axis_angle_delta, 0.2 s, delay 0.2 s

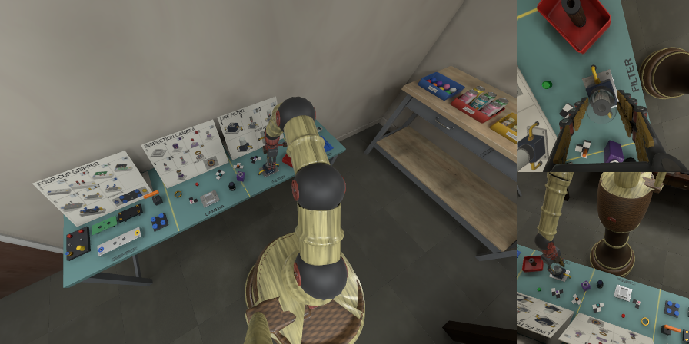R 668 -142 83, 1 0 -100, -99 13 -1, 60. Camera 47 165 1062, 50 -19 -84, -35 -94 0

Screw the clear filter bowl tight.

position: 0.0 0.0 0.0; rotation: -0.01 0.00 1.00 44.5; gripper: 5.8
